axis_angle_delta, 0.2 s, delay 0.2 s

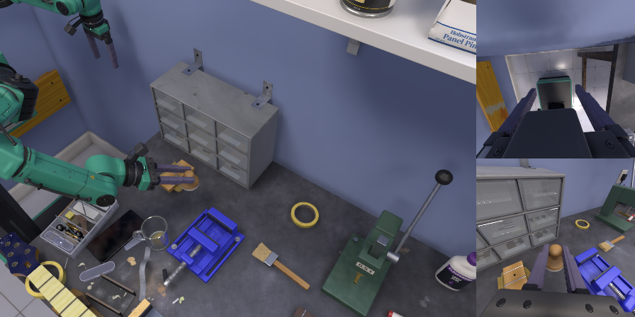R 244 -564 890, 73 -51 -46, -58 -81 -1, 26. L 434 -43 924, 0 0 -100, 0 -100 0, 80. Camera -156 -1008 1704, 51 35 -79, 58 -81 1

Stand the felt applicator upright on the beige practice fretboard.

right position: 2.1 7.6 -2.5; rotation: -0.07 -0.02 1.00 21.2; gripper: 1.6
left position: 0.1 0.0 0.0; rotation: -0.64 -0.77 -0.03 0.1
